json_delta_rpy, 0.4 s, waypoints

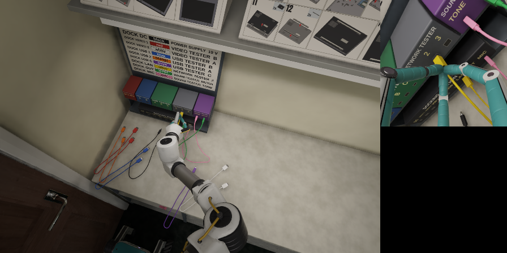R 797 -90 157, 80 16 -58, -56 -14 -82, 0, tips 0 -7 198, 3 4 200, -5 3 200. Base. Camera 300 -313 1097, 44 15 -88, 34 -94 1

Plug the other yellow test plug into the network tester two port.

{"arm": {"position": {"x": 12.1, "y": -1.9, "z": 2.2}, "rotation": {"roll": 0.5, "pitch": -0.2, "yaw": -0.1}, "thumb": {"thumb_x": 0.0, "thumb_y": 1.6, "thumb_z": -0.4}, "index": {"index_x": -7.6, "index_y": -6.6, "index_z": -3.0}, "middle": {"middle_x": 8.5, "middle_y": -4.7, "middle_z": -3.7}}, "base": {"forward": 0.1, "left": 0.6, "turn_left": 0.0}}
